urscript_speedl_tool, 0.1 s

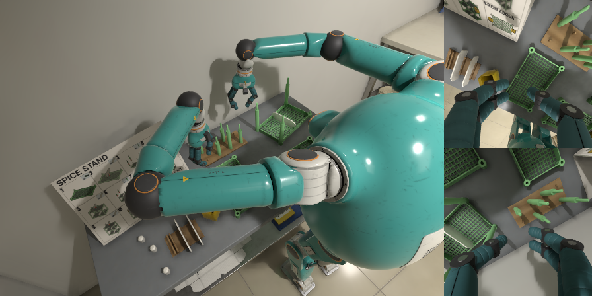R -1 664 798, -13 99 -1, -99 -13 -10, 32, tips 0 -25 145, 12 24 146, -12 24 146. L -142 664 536, 0 100 -1, 52 0 86, 26, tips 0 22 145, 12 -21 147, -12 -21 147. Base. Camera 883, -9 76 65, 99 12 0

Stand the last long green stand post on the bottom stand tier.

speedl(in_tool([0.122, 0.163, 0.068, 0.09, 0.04, 0.21]), a=5) # right
rq_move(190) # right
set_thumb([0.000, 0.000, 0.000]) # right
set_index([0.000, 0.000, 0.000]) # right
set_middle([0.000, 0.000, 0.000]) # right
speedl(in_tool([0.000, 0.000, 0.000, 0.00, 0.00, 0.00]), a=5) # left
rq_move(202) # left
set_thumb([0.000, 0.000, 0.000]) # left
set_index([0.000, 0.000, 0.000]) # left
set_middle([0.000, 0.000, 0.000]) # left
set_base([0.000, 0.000, 0.00])
